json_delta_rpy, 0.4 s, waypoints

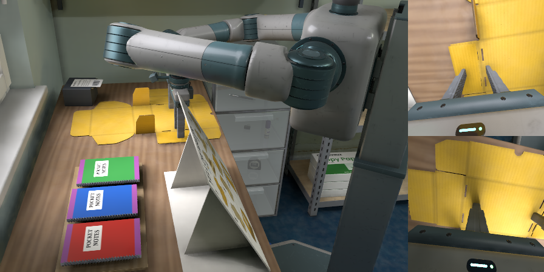R 655 -187 795, 1 0 -100, -62 79 0, 0. L 528 -22 797, 0 1 -100, 61 -79 -1, 57. Base. Camera -84 1063 1492, 37 -78 -50, -90 -44 3

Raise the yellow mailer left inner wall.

{"right": {"position": {"x": 41.7, "y": -53.7, "z": 18.6}, "rotation": {"roll": 1.9, "pitch": 1.7, "yaw": 0.1}, "grip": 0.54}, "left": {"position": {"x": 0.9, "y": -1.3, "z": -7.0}, "rotation": {"roll": -0.5, "pitch": -0.2, "yaw": 0.0}, "grip": 0.44}, "base": {"forward": -0.1, "left": 0.1, "turn_left": 0.0}}
